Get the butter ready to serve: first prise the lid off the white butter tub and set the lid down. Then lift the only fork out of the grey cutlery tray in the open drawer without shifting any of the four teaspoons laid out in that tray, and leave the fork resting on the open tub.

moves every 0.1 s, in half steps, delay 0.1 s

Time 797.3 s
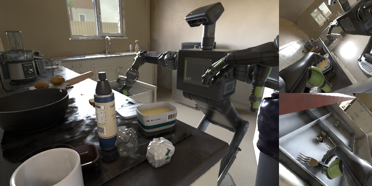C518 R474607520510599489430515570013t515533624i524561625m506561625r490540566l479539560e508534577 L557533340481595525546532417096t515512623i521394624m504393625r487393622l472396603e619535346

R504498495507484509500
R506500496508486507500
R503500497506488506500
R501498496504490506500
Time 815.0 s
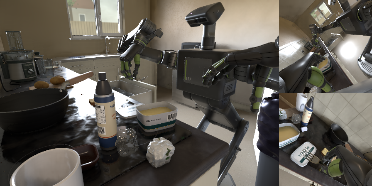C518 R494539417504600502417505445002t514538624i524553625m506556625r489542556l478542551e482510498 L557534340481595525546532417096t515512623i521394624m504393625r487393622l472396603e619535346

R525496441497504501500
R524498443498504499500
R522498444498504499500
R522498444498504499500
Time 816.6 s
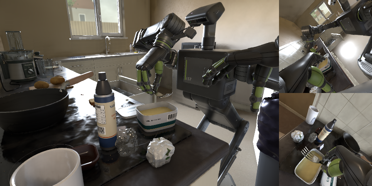C518 R511541374505600500412504453002t515538624i524554625m507555625r489542556l478542551e507504459 L557534340481595525546532417096t515512623i521394624m504393625r487393622l472396603e619535346

R512514479e521510476
R510510482
R507504492
hold
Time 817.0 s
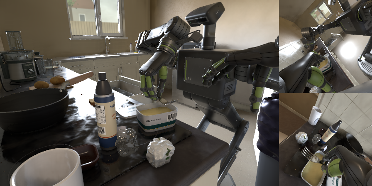C518 R513544369505600500412504453002t515538624i524554625m507555625r489542556l478542551e510505456 L557534340481595525546532417096t515512623i521394624m504393625r487393622l472396603e619535346

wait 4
R501496504
hold
hold
hold
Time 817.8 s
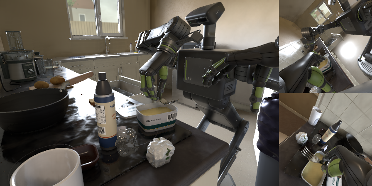C518 R513544370505600499412504453002t515538624i524554625m507555625r489542556l478542551e510505456 L557534340481595525546532417096t515512623i521394624m504393625r487393622l472396603e619535346

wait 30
R501500504
R499504504
R499506502
R499506502
R501506503
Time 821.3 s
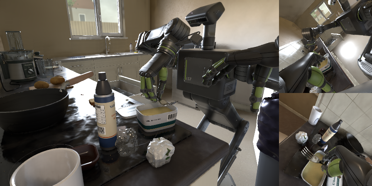C518 R513545369505600499412504453002t515538624i524554625m507555625r489542556l478542551e510506456 L557534340481595525546532417096t515512623i521394624m504393625r487393622l472396603e619535346

R501506504
R501506504
R499506502
R499506502
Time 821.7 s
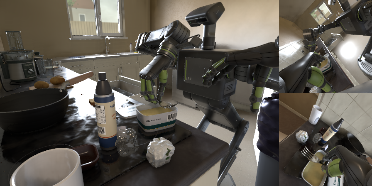C518 R513547369505600499412504453002t515538624i524554625m507555625r489542556l478542551e509507456 L557534340481595525546532417096t515512623i521394624m504393625r487393622l472396603e619535346

R499506502
R499506504
hold
R501500503
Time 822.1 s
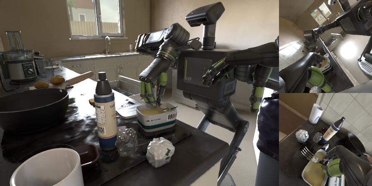C518 R513549369505600499412504453002t515538624i524554625m507555625r489542556l478542551e509508456 L557534340481595525546532417096t515512623i521394624m504393625r487393622l472396603e619535346

R501500503
hold
R501500503
R501500503
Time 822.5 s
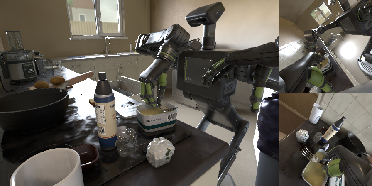C518 R513549369505600499412504453002t515538624i524554625m507555625r489542556l478542551e509508456 L557534340481595525546532417096t515512623i521394624m504393625r487393622l472396603e619535346

R501500504
R501500504
R501502504
hold
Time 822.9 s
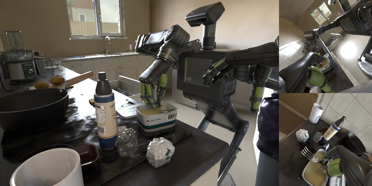C518 R513550369505600499412504453002t515538624i524554625m507555625r489542556l478542551e509508456 L557534340481595525546532417096t515512623i521394624m504393625r487393622l472396603e619535346

hold
R501500504
hold
R499500502
R499500502
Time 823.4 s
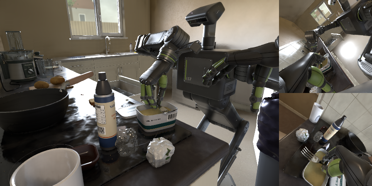C518 R513551370505600499412504453002t515538624i524554625m507555625r489542556l478542551e509508456 L557534340481595525546532417096t515512623i521394624m504393625r487393622l472396603e619535346

hold
R501500504
hold
hold
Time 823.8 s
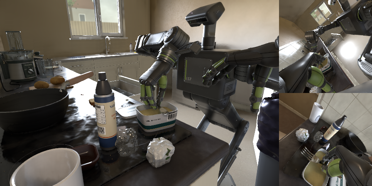C518 R513551370505600499412504453002t515538624i524554626m507555625r489542556l478542551e508509456 L557534340481595525546532417096t515512623i521394624m504393625r487393622l472396603e619535346

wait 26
Rt501509497i499496498m499496498
Rt500502500i500499500m500499500
Rt500498500i500502500m500502500
Rt500497500i500504500m500504500
Rt500494500i500508500m500507500r500500501l500500501
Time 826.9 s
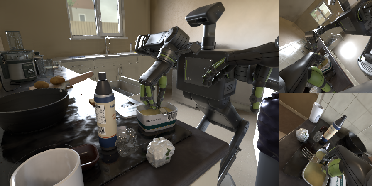C518 R513551370505600499412504453006t515535624i524556626m507557625r489542556l478542551e508509456 L557534340481595525546532417096t515512623i521394624m504393625r487393622l472396603e619535346

Rt500489500i500513500m500511500r500500503
Rt500492500i499510500m500508500r500499503l501498505
Rr500498507l501499503
hold
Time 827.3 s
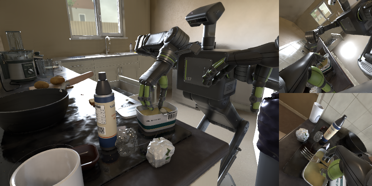C518 R513551370505600499412504453026t515526624i524568626m507567625r490541560l478540555e508509456 L557534340481595525546532417096t515512623i521394624m504393625r487393622l472396603e619535346

Rr500500504l501498503
Rr500500502l501498503
Rr500500502
Rl500500502
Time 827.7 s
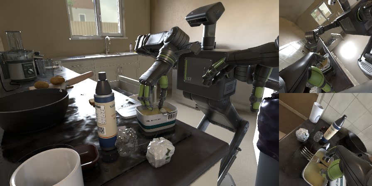C518 R513551370505600499412504453027t515526624i523568626m507567625r490540566l479538559e508509456 L557534340481595525546532417096t515512623i521394624m504393625r487393622l472396603e619535346

hold
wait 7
R501488503t500498500i500502500m500502501
R501478504
R501470504i500501500m500502500
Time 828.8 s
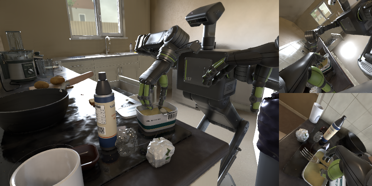C518 R513549370505600499412504453029t515525624i523569626m507569626r490540566l479539559e509508456 L557534340481595525546532417096t515512623i521394624m504393625r487393622l472396603e619535346

R499464504
R501460504
R500458506t500494500i500505500m500506500
R495452513t500482500i500517500m500517500
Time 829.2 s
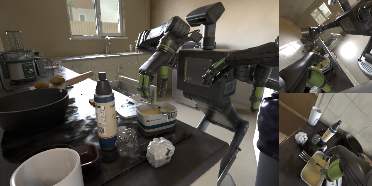C518 R513541370505600499412504453033t515523624i524570626m507571625r490540566l479539559e511504456 L557534340481595525546532417096t515512623i521394624m504393625r487393622l472396603e619535346

R491452520t500472500i500528500m500527500
R487456525t501473499i500528499m500530500
R488464528t500480498
R488472530
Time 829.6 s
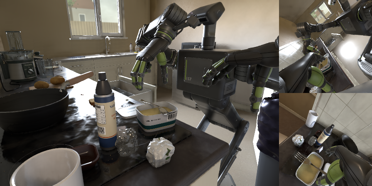C518 R510532374505600499412504453095t515493624i524602625m507604626r490540566l479539559e509499460 L557534340481595525546532417096t515512623i521394624m504393625r487393622l472396603e619535346

R484474533502498501500i500504499
R485476537502496501500e484482528
R484478539e486474535
R481478542500498500500
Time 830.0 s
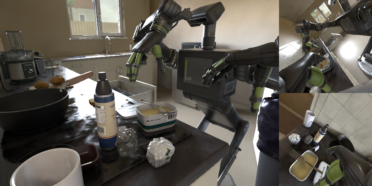C518 R507528381505600500413504451096t515488623i524606624m507606625r490540566l479539559e505495467 L557534340481595526546532417096t515512623i521394624m504393625r487393622l472396603e619535346

R479478543500498500500
R477478547500496500500
R474480550502496501500
R473480552
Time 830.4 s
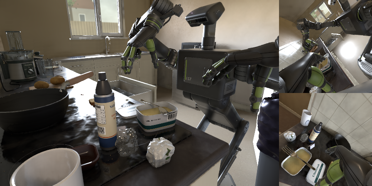C518 R502523391504600500414504449096t515488623i524606624m507606625r490540566l479539559e500493476 L557534340481595526546532417096t515512623i521394624m504393625r487393622l472396603e619535346

R475482555500498500500
R475484555500496500500
R474484557
R474484557502498501500
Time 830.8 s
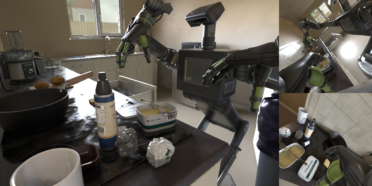C518 R496520403504600500415504447096t515488623i524606624m507606625r490540566l479539559e494492487 L557534340481595526546532417096t515512623i521394624m504393625r487393622l472396603e619535346

R472488556502498501500
R473490554502498501500
R473492554
R475492553500498500500
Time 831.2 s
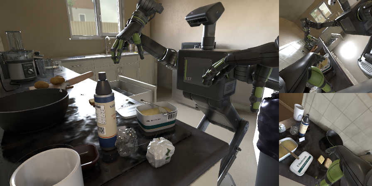C518 R490518414504600502416504446096t515488623i524606624m507606625r490540566l479539559e490493498 L557534340481595526546532417096t515512623i521394624m504393625r487393622l472396603e619535346

R476494551
R477496547500498500500
R479498543
R482498540502498501500
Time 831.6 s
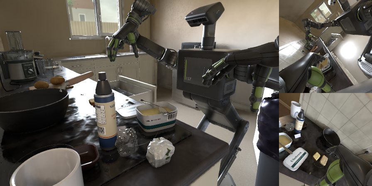C518 R484518424504600501417504445096t515488623i524606624m507606625r490540566l479539559e487496508 L557534340481595526546532417096t515512623i521394624m504393625r487393622l472396603e619535346

R484498533
R491498520
hold
hold
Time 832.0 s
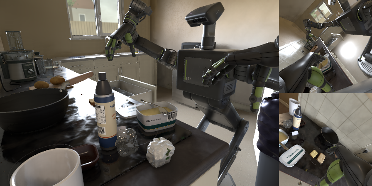C518 R482517428503600502417504444096t515488623i524606624m507606625r490540566l479539559e486497512 L557534340481595525546532417096t515512623i521394624m504393625r487393622l472396603e619535346

hold
hold
hold
hold
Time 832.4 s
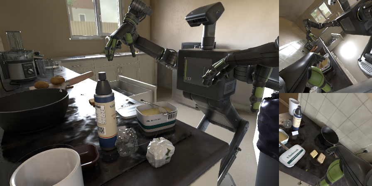C518 R482518428503600502417504445096t515488623i524606624m507606625r490540566l479539559e486497511 L557534340481595525546532417096t515512623i521394624m504393625r487393622l472396603e619535346

hold
hold
hold
hold
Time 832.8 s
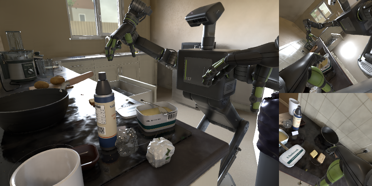C518 R482518428503600502417504445096t515488623i524606624m507606625r490540566l479539559e486497511 L557534340481595525546532417096t515512623i521394624m504393625r487393622l472396603e619535346

hold
hold
hold
hold
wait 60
done
